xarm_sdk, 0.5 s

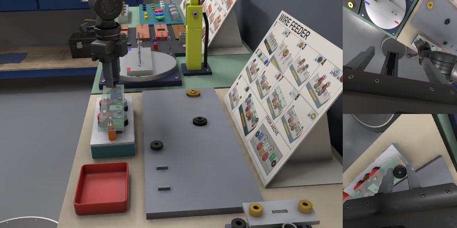R 405 -157 101, 0 1 -100, 68 73 1, 29. L 457 -10 447, 0 0 -100, 0 -100 0, 110. Camera 196 -1110 504, 33 82 -47, 93 -38 -2
right.set_servo_cartesian([405.4, -156.8, 101.1, 179.7, -0.1, 137.0])
right.set_gripper_position(221)
left.set_servo_cartesian([457.4, -10.0, 447.0, -180.0, 0.0, 0.0])
left.set_gripper_position(850)

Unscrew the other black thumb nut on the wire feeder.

right.set_servo_cartesian([405.2, -156.7, 101.2, 179.7, -0.1, 155.0])
right.set_gripper_position(199)
left.set_servo_cartesian([457.1, -9.8, 447.0, -180.0, 0.0, 0.0])
